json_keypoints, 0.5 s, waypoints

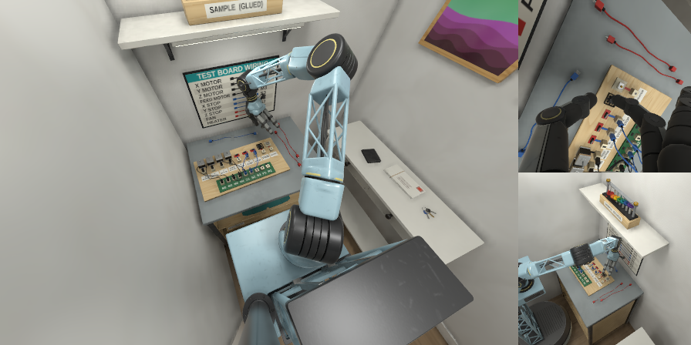R 785 -136 146, -12 -19 -97, -88 -44 19, 26, tips 0 -25 176, 30 124 157, 0 23 178, -30 124 157. Base. Camera 5 177 900, 50 -20 -84, -37 -93 0
{"arm": {"points": [799.4, -112.7, 262.4, 805.1, -125.8, 141.1, 765.1, -145.6, 149.9], "thumb": [0.0, -25.4, 175.9], "index": [30.3, 124.3, 157.4], "middle": [0.0, 23.4, 177.9], "ring": [-30.3, 124.3, 157.1]}, "base": [0.0, 0.0, 0.000]}

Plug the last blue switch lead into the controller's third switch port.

{"arm": {"points": [851.5, -73.3, 187.3, 859.3, -102.1, 68.8, 820.8, -123.8, 80.4], "thumb": [0.0, -25.6, 175.9], "index": [30.3, 123.9, 157.7], "middle": [0.0, 23.5, 177.9], "ring": [-30.3, 124.4, 157.2]}, "base": [0.2, -0.1, 0.000]}
